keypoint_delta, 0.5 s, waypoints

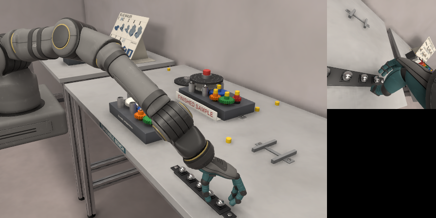R 124 429 508, 0 100 0, 100 0 -4, 37, tips 13 14 104, 18 64 105, 3 64 105. Base. Camera 457, 0 40 92, 100 0 0

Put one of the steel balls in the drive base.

R502507501505500498497500499t500500500i500500500m500500500 B500500500
